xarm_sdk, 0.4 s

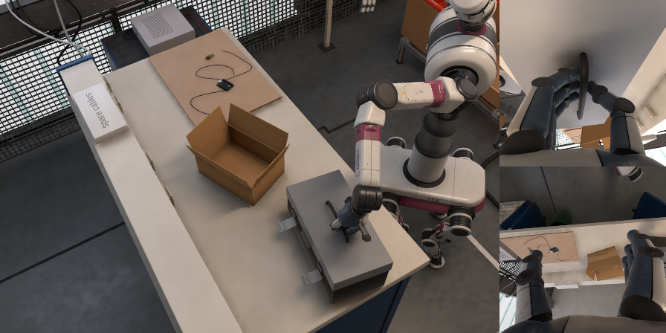R 460 -170 1336, 22 22 -95, -71 71 0, 126, tips 0 -75 145, 23 74 147, 0 74 147, -23 74 147. L 340 711 1080, 24 -9 -97, 81 57 15, 5, tips 0 13 144, 23 -9 146, 0 -10 146, -23 -12 147. Camera 310 1575 2525, 22 -57 -79, -96 -28 -7
right.set_servo_cartesian([459.7, -169.9, 1335.5, 179.8, 18.2, -135.1])
right.set_gripper_position(850)
right.move_thumb(0.0, -75.3, 145.1)
right.move_index(23.0, 73.7, 146.7)
right.move_middle(0.0, 73.7, 146.7)
right.move_ring(-23.0, 73.6, 146.7)
left.set_servo_cartesian([340.3, 711.1, 1079.6, 171.3, 11.9, 123.1])
left.set_gripper_position(36)
left.move_thumb(0.0, 13.5, 144.4)
left.move_index(23.0, -8.7, 145.9)
left.move_middle(0.0, -9.6, 146.1)
left.move_ring(-23.0, -11.5, 146.6)

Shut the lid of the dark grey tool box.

right.set_servo_cartesian([459.3, -170.4, 1335.6, 179.8, 18.2, -135.1])
right.move_index(23.0, 73.6, 146.8)
left.set_servo_cartesian([341.2, 712.0, 1077.9, 171.8, 12.2, 123.2])
left.set_gripper_position(34)
left.move_thumb(0.0, 12.5, 144.4)
left.move_index(23.0, -9.8, 146.4)
left.move_middle(0.0, -10.7, 146.1)
left.move_ring(-23.0, -10.6, 146.6)
